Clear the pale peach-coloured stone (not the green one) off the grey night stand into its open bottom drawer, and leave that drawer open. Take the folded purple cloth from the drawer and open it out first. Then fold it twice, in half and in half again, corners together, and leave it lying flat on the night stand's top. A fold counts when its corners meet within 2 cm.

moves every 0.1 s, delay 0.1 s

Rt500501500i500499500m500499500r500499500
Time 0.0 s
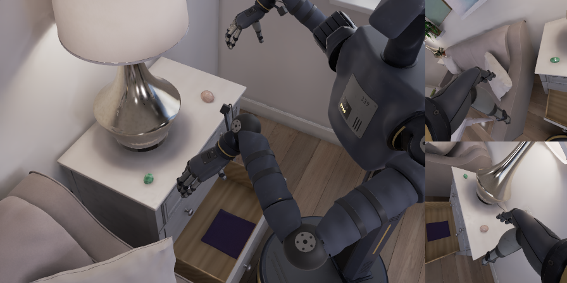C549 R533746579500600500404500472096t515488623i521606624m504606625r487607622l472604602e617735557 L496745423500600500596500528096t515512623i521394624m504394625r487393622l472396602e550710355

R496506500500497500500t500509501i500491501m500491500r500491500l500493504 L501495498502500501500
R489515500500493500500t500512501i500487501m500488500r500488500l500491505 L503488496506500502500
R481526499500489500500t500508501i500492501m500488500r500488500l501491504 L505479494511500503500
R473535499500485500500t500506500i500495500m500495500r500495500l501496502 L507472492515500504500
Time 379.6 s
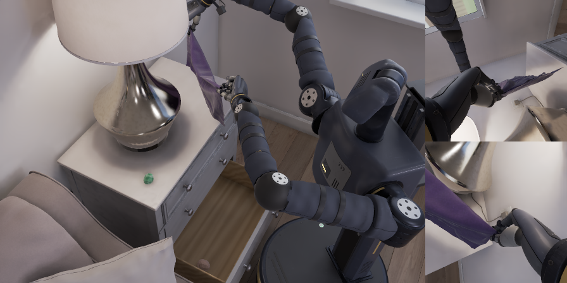C549 R480754607494598520405500468000t514540625i526549625m506550626r490543556l478542551e577722579 L511755525430539559438508422000t513461625i524452625m506451627r490457556l478458551e539725400

R506500501500501500500 L499499499
R510499502500502500500 L499499499
R514499503500503500500 L498500499
R519499505500503500500 L498500499
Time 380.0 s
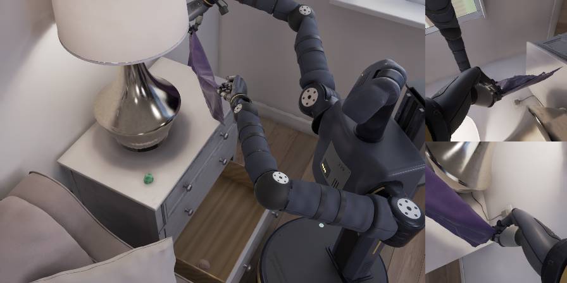C549 R484755608494598520405501470000t514540625i526549625m506550626r490543556l478542551e579721579 L510755525430539559438508422000t513461625i524452625m506451627r490457556l478458551e539724400

R523499506500504500500 L498500499499501500500
R524499506500505500500 L497500499
R525499506500505500500 L497499499
R525500506500505500500 L497500498
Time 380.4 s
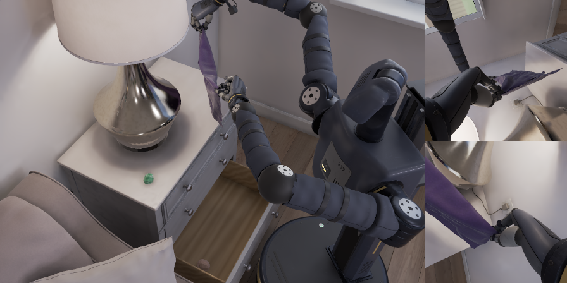C549 R494754611495598520403500476000t514540625i526549625m506550626r490543556l478542551e589718578 L509755525430539560438507422000t513461625i524452625m506451627r490457556l478458551e541719401

R524500506500504500500 L496500498
R520499505500503500500 L497500498
R516499504500503500500 L498500499
R511500503
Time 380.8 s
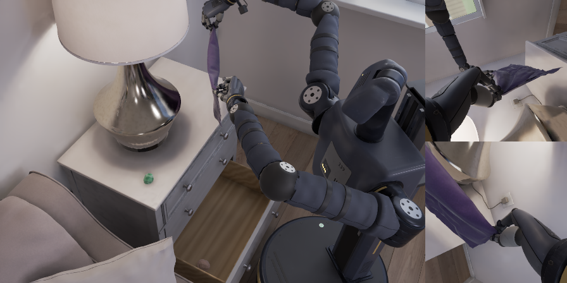C549 R503754613496598521402500482000t514540625i526549625m506550626r490543556l478542551e598715576 L508755524430539560438507422000t513461625i524452625m506451627r490457556l478458551e542717402

R507500501500502500500
R503500500
R501499500
hold
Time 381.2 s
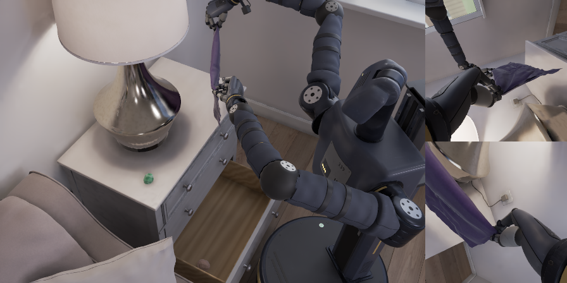C549 R506754614497598521401500485000t514540625i526549625m506550626r490543556l478542551e602715576 L507755524430539560438507422000t513461625i524452625m506451627r490457556l478458551e542716402

hold
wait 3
R496500500500499500500 L498500499500500501500
R491501500 L495501499501500502500
R484502499499498500500 L491504499501501504500
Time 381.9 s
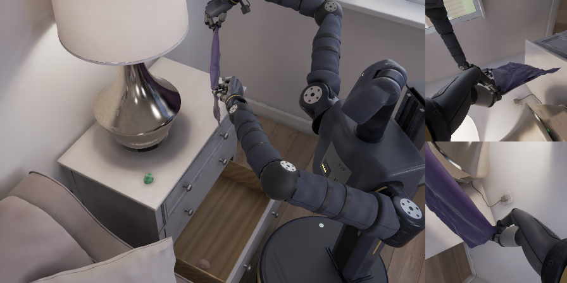C549 R505754614496598521401500484000t514540625i526549625m506550626r490543556l478542551e601715576 L507755524430538560438507422000t513461625i524452625m506451627r490457556l478458551e542716402

R476502498500497500500e477508506 L488505498502502506500
R469503498500496500500e471510506 L485507498502502508500
R464504498500496500500e464512506 L482510498503502509500
R462505497500496500500 L481511498503502510500
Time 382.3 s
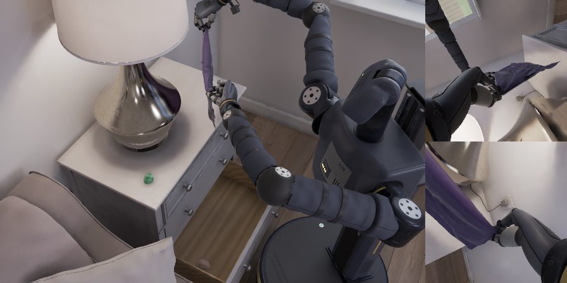C549 R493756613495598520402500479000t514540625i526549625m506550626r490543556l478542551e591718578 L501758523428529563435502424000t513461625i524452625m506451627r490457556l478458551e540721401

R463506496501496500500 L482510498503502510500
R466505496501497500500 L484509498502502509500e496518502
R468504496500498500500 L485508498501502508500e497516502
R470504496500498500500 L486507498501501507500
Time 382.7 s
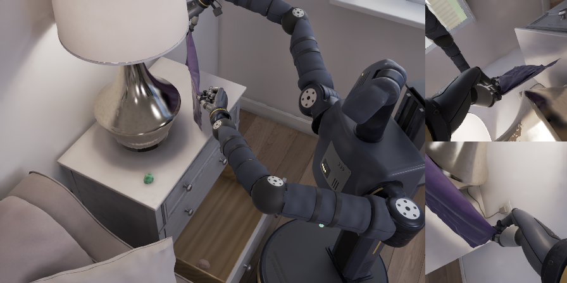C549 R477758612495598520404501474000t514540625i526549625m506550626r490543556l478542551e574724579 L493762523427517566433496426000t513461625i524452625m506451627r490457556l478458551e538730401

R474505497 L488507499502501506500
R478504497500499501500 L490507499502501505500
R480503496 L491505499501501505500
R481504496500499501500 L492507499501501506500e499516501
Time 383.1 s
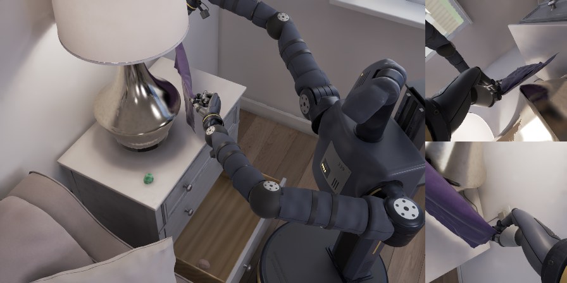C549 R466760610495598519404500472000t514540625i526549625m506550626r490543556l478542551e561727577 L487765523427509567432492427000t513461625i524452625m506451627r490457556l478458551e537737402

R485511498 L495513500501501508500e498527500
R492518501501499500500 L499520502501501510500e500535499
R504523505 L507524504501501510500e501538498
R513527506e516519511 L513526505500501508500e503537498
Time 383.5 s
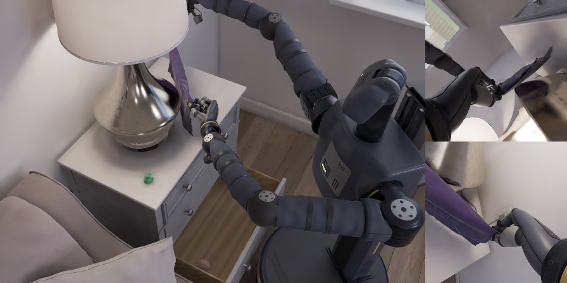C549 R461766610495598520404501471000t514540625i526549625m506550626r490543556l478542551e555726574 L486771523427498569432484428000t513461625i524452625m506451627r490457556l478458551e537747403

R515527505e518515510 L516525505499501506500
R514523504500501501500e518508508 L515522505499501505500
R514523503e516501506 L514520504499500503500
R514521504500502500500e514493503 L514518505499500503500
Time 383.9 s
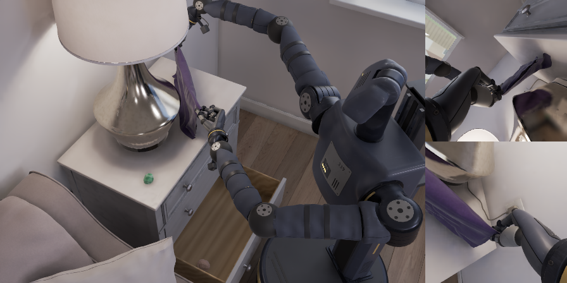C549 R467778613494598520404500471000t514540625i526549625m506550626r490543556l478542551e562732578 L492782525429492570433477429000t513461625i524452625m506451627r490457556l478458551e538761402

R516521506e512491502 L515517505
R514516505500501499500 L512514503499501502500
R510510503 L508509502
R505505501500501500500 L504505501
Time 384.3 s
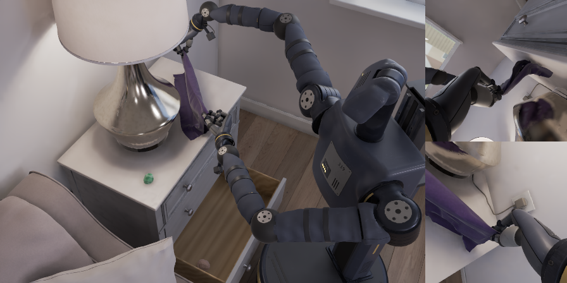C549 R473786615495598520404500473000t514540625i526549625m506550626r490543556l478542551e568729579 L498788527429491570434474430000t513461625i524452625m506451627r490457556l478458551e540769403

hold
hold
hold
R500500500
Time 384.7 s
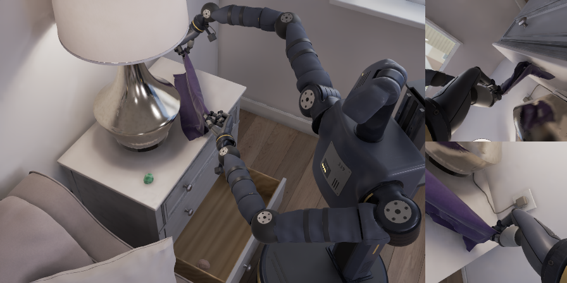C549 R474787615495598520403500474000t514540625i526549625m506550626r490543556l478542551e569728579 L498789528429491570434474430000t513461625i524452625m506451627r490457556l478458551e541770403

hold
hold
hold
hold
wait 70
